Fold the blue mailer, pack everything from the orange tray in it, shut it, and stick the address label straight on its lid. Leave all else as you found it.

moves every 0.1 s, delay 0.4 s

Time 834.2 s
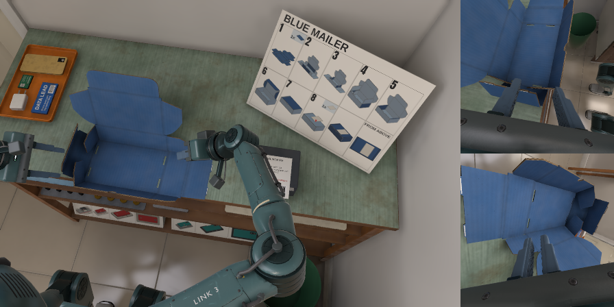C566 R473720346431571516428437471013e521652269 L397712337557580519485533407051e304627322

R513520530494513505500 L523521481510499503496
R508521532494513505500e475528524 L524525486508499502500
R499521532495512505494 L524528496505499502496
R490522529495511504500e470524523 L523529507
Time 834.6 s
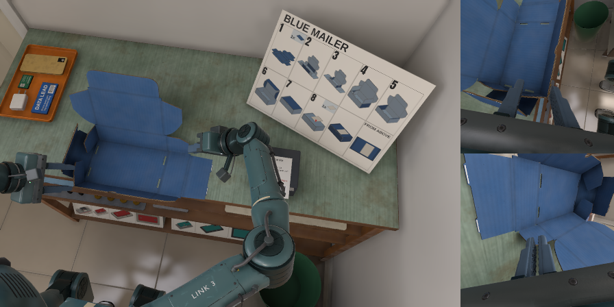C566 R479727356429567521430430488006e517662275 L405719328552579532485545412042e312644329

R479517522497508502500 L521529514500500500496
R469511513498504501500 L518530515
R473504506 L514523511e514513499
R486501502 L506511505
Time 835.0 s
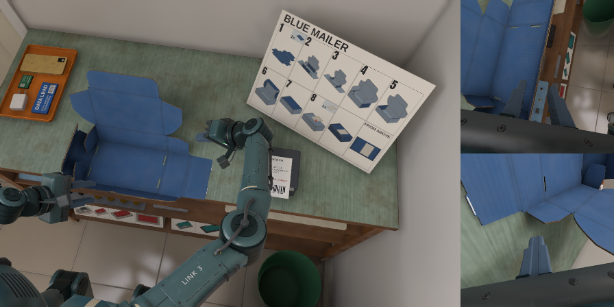C566 R479736369428564528435424507000e504674286 L416731326549578539485551416034e327657333

hold
hold
hold
hold
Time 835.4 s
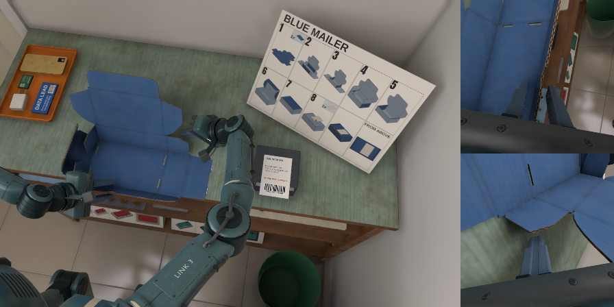C566 R469739373429564529436424511000e500676288 L422740330549578538485551415030e333662333

L500500501501500500470
L501501501
hold
hold
hold
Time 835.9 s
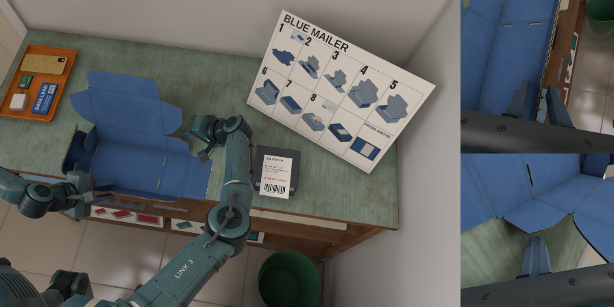C566 R469739372429564529436424511000e501676288 L422740331550578539485552416027e332662333

hold
hold
hold
L500499500496500501500
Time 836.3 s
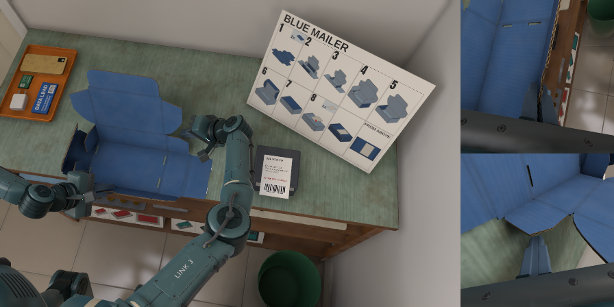C566 R469739372429564529436424510000e501676288 L422741331549578539485552416003e333663333

L500499501492500501500
L500499502490500502500
L500500502489500502500
L500499502488500502500
L500499502487500503500
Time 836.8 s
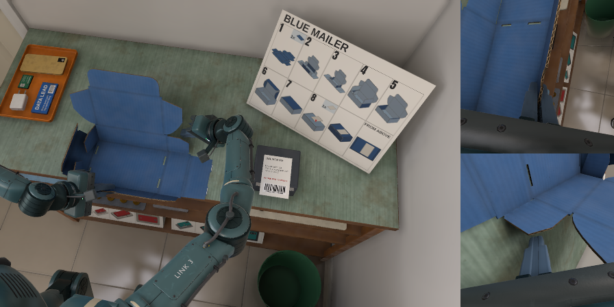C566 R469739372429564529436424510000e501676288 L422740331549580534484547413003e333661333

L501499502486500503500e510479502
Re501502498 L501499502486500503500
L501499502488499502500
L501500501489499502500e501500500
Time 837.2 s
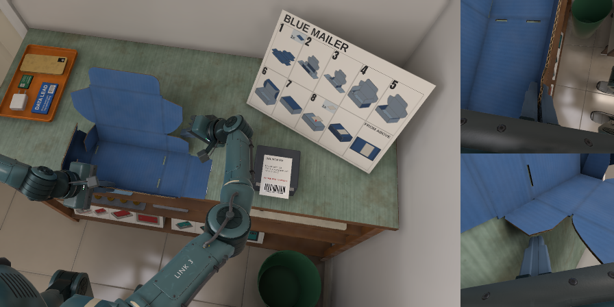C566 R469739372429564529436424510000e501676288 L422740332546587519483530406003e334654334

L500500501490500502500
L499501500492500502500
L500501500495500501500
L500500500497500501500
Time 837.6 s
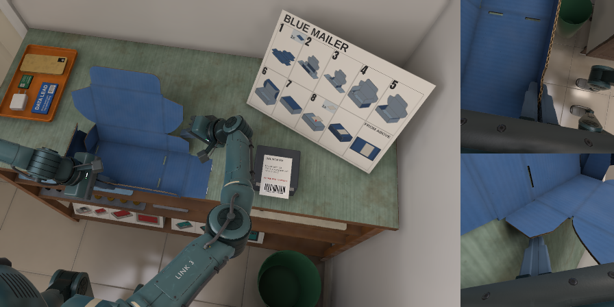C566 R469739373429564529436424510000e501676288 L423739333543590503483512402003e336648334

hold
L500501500499500500500
R500500500
hold
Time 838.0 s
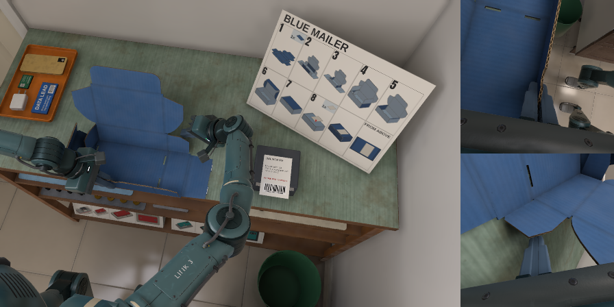C566 R469739372429564529436424511000e500676288 L422740333542591495482503402003e336650334

R500500499
R500499495
R499499490
R498498487500500499500
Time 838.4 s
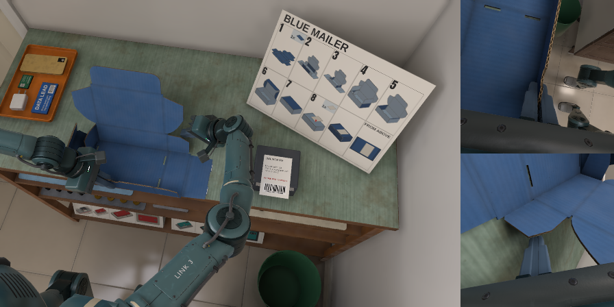C566 R469739372429564529436424510000e500676288 L422740333542591495482502402003e336650334

R498498486
R498498486
R497499485500500500500
R497500486
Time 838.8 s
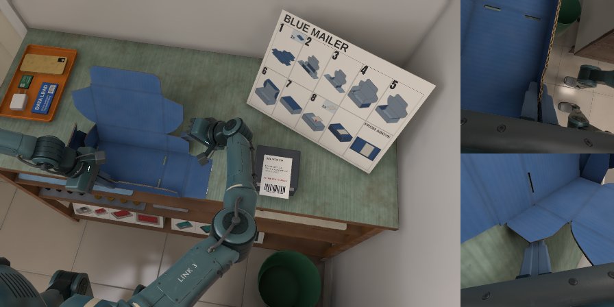C566 R469739369429564529436424510000e505675284 L422740333542591495482502402003e336650334

R496500487
R495499487
R495499487
R495499487
